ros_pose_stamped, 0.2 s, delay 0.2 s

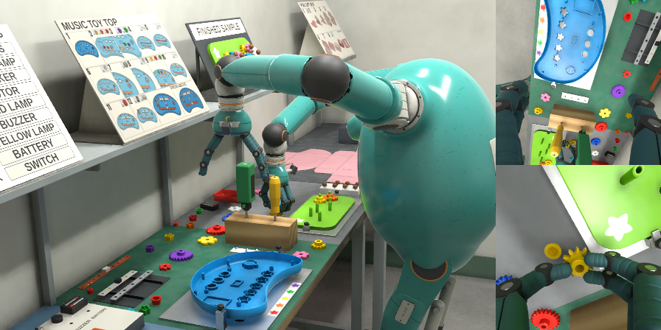R 403 35 44, 1 0 -100, -93 37 -1, 12, tips 0 -16 129, 12 14 131, -12 13 131. L 329 422 276, 1 0 -100, 97 26 1, 126, tips 0 75 145, 12 -74 147, -12 -74 147. Base. Camera -389 1736 677, 45 -86 -25, -89 -45 -3
right_pose: {position: {x: 0.4029, y: 0.0352, z: 0.0437}, orientation: {x: -0.560, y: 0.829, z: -0.001, w: 0.004}}
right_gripper: {position: 0.0122}
right_thumb: {thumb_x: 0.0000, thumb_y: -0.0157, thumb_z: 0.1290}
right_index: {index_x: 0.0115, index_y: 0.0144, index_z: 0.1307}
right_middle: {middle_x: -0.0115, middle_y: 0.0128, middle_z: 0.1306}
left_pose: {position: {x: 0.3293, y: 0.4221, z: 0.2757}, orientation: {x: 0.609, y: 0.793, z: 0.001, w: 0.003}}
left_gripper: {position: 0.1261}
left_thumb: {thumb_x: 0.0000, thumb_y: 0.0751, thumb_z: 0.1454}
left_index: {index_x: 0.0115, index_y: -0.0741, index_z: 0.1465}
left_middle: {middle_x: -0.0115, middle_y: -0.0741, middle_z: 0.1465}
base: {forward: 0.0000, left: 0.0000, turn_left: 0.000}

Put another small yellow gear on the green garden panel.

right_pose: {position: {x: 0.3274, y: -0.0212, z: 0.0660}, orientation: {x: -0.737, y: 0.676, z: 0.000, w: -0.001}}
right_gripper: {position: 0.0000}
right_thumb: {thumb_x: 0.0000, thumb_y: -0.0106, thumb_z: 0.1269}
right_index: {index_x: 0.0115, index_y: 0.0084, index_z: 0.1277}
right_middle: {middle_x: -0.0115, middle_y: 0.0083, middle_z: 0.1281}
left_pose: {position: {x: 0.3293, y: 0.4221, z: 0.2761}, orientation: {x: 0.609, y: 0.793, z: 0.002, w: 0.003}}
base: {forward: -0.0002, left: 0.0001, turn_left: 0.000}
